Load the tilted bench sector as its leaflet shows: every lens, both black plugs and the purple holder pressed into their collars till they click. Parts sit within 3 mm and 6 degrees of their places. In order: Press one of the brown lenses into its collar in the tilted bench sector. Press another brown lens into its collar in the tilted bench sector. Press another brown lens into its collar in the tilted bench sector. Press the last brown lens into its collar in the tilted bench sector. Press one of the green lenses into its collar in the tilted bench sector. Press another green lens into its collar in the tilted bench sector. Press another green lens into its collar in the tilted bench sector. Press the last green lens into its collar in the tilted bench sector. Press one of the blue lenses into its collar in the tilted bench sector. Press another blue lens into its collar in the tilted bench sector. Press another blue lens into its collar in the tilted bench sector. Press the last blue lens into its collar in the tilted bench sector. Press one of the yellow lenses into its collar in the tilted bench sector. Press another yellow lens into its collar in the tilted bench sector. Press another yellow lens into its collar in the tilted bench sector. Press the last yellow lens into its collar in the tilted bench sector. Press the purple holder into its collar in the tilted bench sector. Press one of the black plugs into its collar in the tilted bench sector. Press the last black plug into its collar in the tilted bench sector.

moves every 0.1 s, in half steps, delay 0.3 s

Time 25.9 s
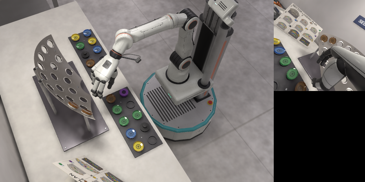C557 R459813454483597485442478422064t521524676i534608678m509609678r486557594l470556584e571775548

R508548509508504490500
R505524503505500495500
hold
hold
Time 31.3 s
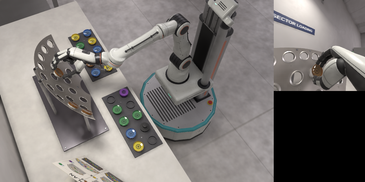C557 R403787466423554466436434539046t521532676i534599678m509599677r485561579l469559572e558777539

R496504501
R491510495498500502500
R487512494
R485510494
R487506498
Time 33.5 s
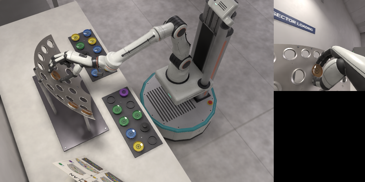C557 R399791464423554466437434540056t521527676i534604678m509604677r485561579l469559572e556778537

R550512581511504468500m500501500r500500503
R544524580514502463500t500501500r500500503l500500502
R536532577514504463500r500500503l500500502
R531534572514504463500r500500503l500500502
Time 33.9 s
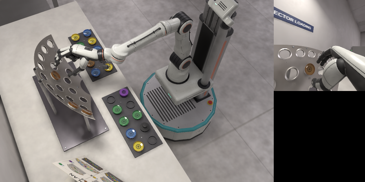C557 R409789474428562470431439539064t521523676i534609678m509608677r486558587l469556580e564776543

R526540569514504461500r500500503l501500502
R524542567514504463500r500500503l501500502
R520546568516504463500
R518550568516504463500r500499501
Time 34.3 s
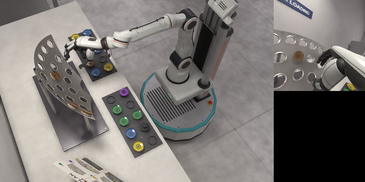C557 R418797491446581478418455536064t521524676i533608678m509609678r486558591l469556582e570775548

R517556566514504463500
R516562568514504465500
R514570567515504467500
R512574557513504469500
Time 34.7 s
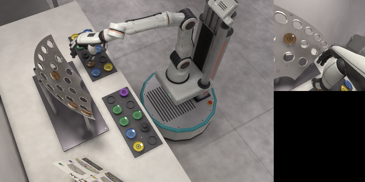C557 R424810508473596489409478534064t521524676i533608678m509609678r486557594l470556584e567776547

R506566537508504478500
R503548518504502489500
R503524508
hold
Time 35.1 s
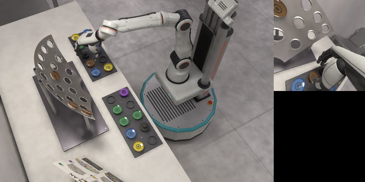C557 R428826522496600498407497536064t521524676i533608678m509609678r486557594l470556584e561776546

R500498502502500500500
hold
hold
hold
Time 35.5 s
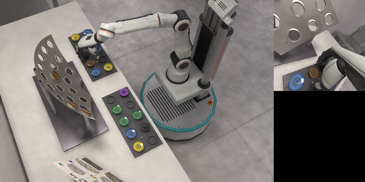C557 R429831523499600499407499536064t521524676i533608678m509609678r486557594l470556584e560776546

hold
hold
R502498500
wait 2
R500500500
hold
R502506502
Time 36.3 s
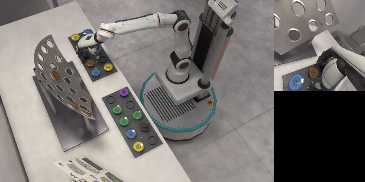C557 R429831523499600500407500536064t521524676i533608678m509609678r486557594l470556584e560776546

R504518501
R504528501t500505500i500495500m500496500
R502532502
R502526502i500495500m500496500
R500522502t500503500i500495500m500496500
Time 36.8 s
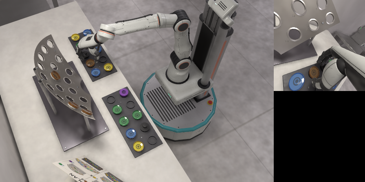C557 R429834523500600500407500536063t521524676i533608678m509609678r486557594l470556584e561776546

R502514502t500503500i500495500m500496500
Rt500503500i500501500m500496500
Rt500499500m500496500
Rm500496500
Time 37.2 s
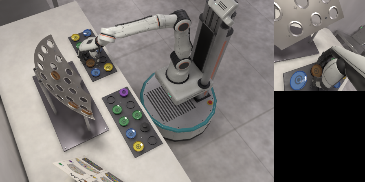C557 R429840523500600500407500536052t521529676i533601678m509603677r486557594l470556584e561776546

Rt501513498i500491499m500495499r500500498l500500499
Rt502528494i499484497m499489496r500500496l500500496
Rt503539489i498480495m499483494r500500496l501501496
R500498500r500500496l501501496
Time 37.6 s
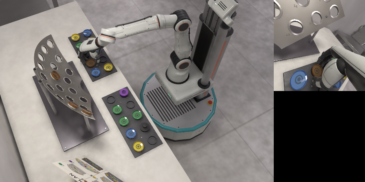C557 R429840523499600500407500536049t521530676i533601678m509600678r486557593l470556584e561776546

Rt504538489i497479495m500482494r500500496l501501497
R500488500500500502500r500500496l500501497
R502468500499500504500r500501496l500501497
R501442492498500513500r499501496l500501497
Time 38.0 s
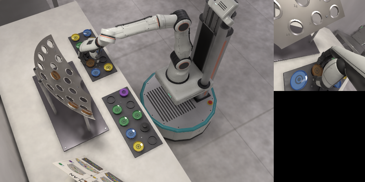C557 R429840523500600500407500536046t521532676i534600678m508599677r486557588l470557579e561776546

R494424479496500521500
R488420468493500530500r499501497l500501497
R485424462492500534500
R485432460492498534500
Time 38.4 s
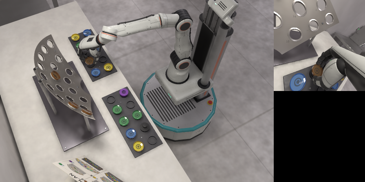C557 R428829521490600498407492536046t521532676i534599678m509599677r486557583l469558575e565776547

R483438458492498534500r500502499
R480444457492500534500
R480446457490500536500
R478450455490500536500r500502499l500500499
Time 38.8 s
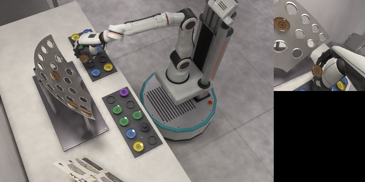C557 R423815513469595493411473536046t521532676i534599678m509599677r486558581l469559573e569775548

R476450453492498536500
R471454452492498534500
R466454447490498534500
R458460444492500534500
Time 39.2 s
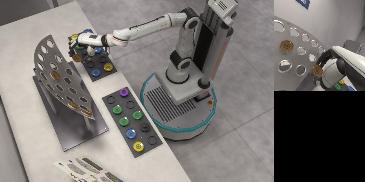C557 R416801501443581487422451539046t521532676i534599678m509599677r486561580l469559572e572775549

R450466444492500534500
R449482452493500528500
R458498469495500517500
R471506487497500509500
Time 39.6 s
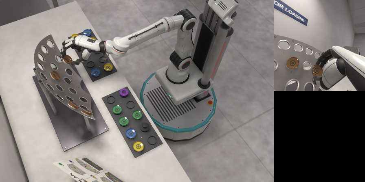C557 R407791488425564482436436542046t521532676i534599678m509599677r486561580l469559572e565776544

hold
R498500502
hold
hold
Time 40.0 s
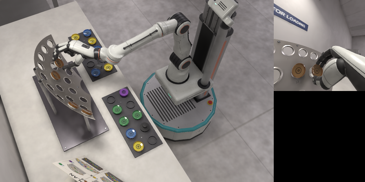C557 R400791484421557480440432543046t521532676i534599678m509599677r486561580l469559572e559777541

hold
hold
R503498504
hold
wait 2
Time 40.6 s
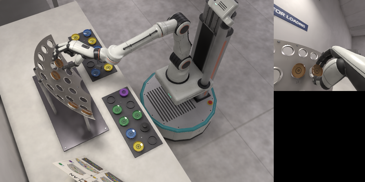C557 R400791484420557480441432543046t521532676i534599678m509599677r486561580l469559572e559777541

R494502501498498502500
R488508500
R484512499
R486508498498500502500
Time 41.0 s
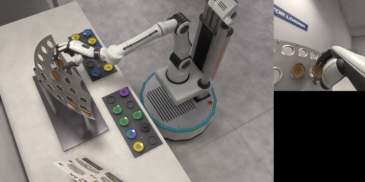C557 R400791484420557480441432543046t521532676i534599678m509599677r486561579l469559572e559777541

R487506498
R489506498
R491506497
R494504499
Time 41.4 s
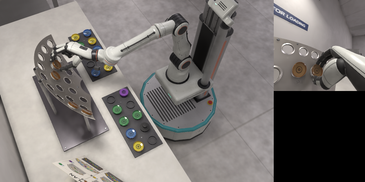C557 R396794483420556479441432544046t521532676i534599678m509599677r486561580l469559572e556778539

hold
hold
Rt502520496i499490498m500491498
R500500502t500499500i500499500m500499500
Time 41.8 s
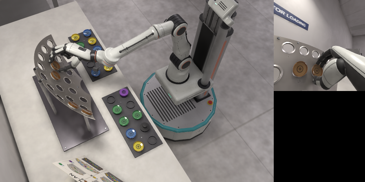C557 R395795482420556479441432544046t521532676i534599678m509599677r486561580l469559572e555778538

Ri500501500m500501500
Rt500499500i500501500m500501500
R500500502500500500500t500499500i499502500m500502500
Rt500498500i499503500m500503500
Rt500496500i500505500m500505500r500497504l501498504
R500500500m500503500r500496505l501498505
R502498502m500502500r500498508l501496506
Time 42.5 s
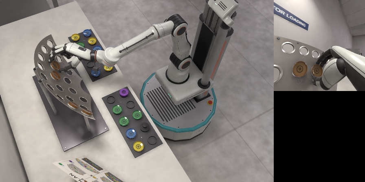C557 R395795483420556479441432544050t521529677i534601679m509601678r486561580l469559572e555778539

R517488507502500498500t500493500i500503499m500504500r500499505l501499507
R536478518501500496500
R547474547502500487500t500498500r500500503l500501504
R547486573504500479500t500501500i500501500r500500503
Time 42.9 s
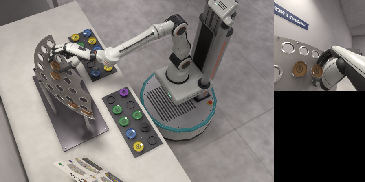C557 R395795483420556479441432544057t521527676i534606679m509605678r486558585l469556577e555778539

R535498587508500474500t500502500r500500503l501500502
R526510591507502470500r500500503
R517518588507502468500r500500503
R511522585509500468500
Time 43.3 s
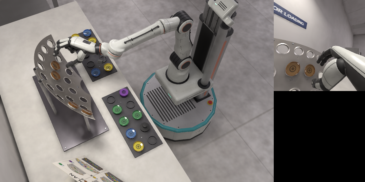C557 R404792494427565480434438542065t521523676i534609678m509609678r486557591l469556583e567776546

R507528586509500468500
R505530586509502468500
R503536587510502466500
R500540585510500464500
